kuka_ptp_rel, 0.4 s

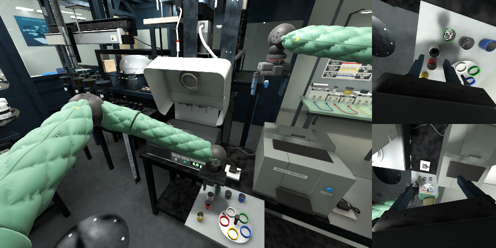R joints 122 50 -107 93 -69 97 -138, 792 -333 1244, 0 0 -100, 0 -100 0, 110. L joints 96 17 -114 111 87 -68 73, 607 -98 825, 1 0 -100, -37 -93 -1, 48. Torso joints 633. Base. Head 2 28. Camera 148 1 1423, 88 3 -47, 4 -100 0

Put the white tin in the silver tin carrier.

L: PTP_REL {A1 -2.36, A2 -0.43, A3 -0.97, A4 -1.71, A5 -1.60, A6 0.90, A7 -0.60}
